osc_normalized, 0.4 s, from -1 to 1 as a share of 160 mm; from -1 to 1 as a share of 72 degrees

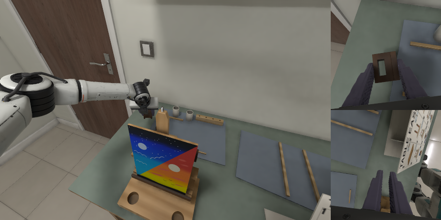R 381 -300 1121, 0 0 -100, -100 5 0, 13. L 681 264 874, 48 13 -87, 25 -97 0, 46. Base. Head 15 40. Camera 152 22 1378, 74 20 -64, 26 -97 0

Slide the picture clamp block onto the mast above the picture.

[0.000, 0.000, 0.000, 0.000, 0.000, 0.000, 0.79, 0.001, 0.004, 0.000, 0.000, 0.000, 0.000, 0.43, -0.003, 0.000, 0.167, 0.000, 0.000]
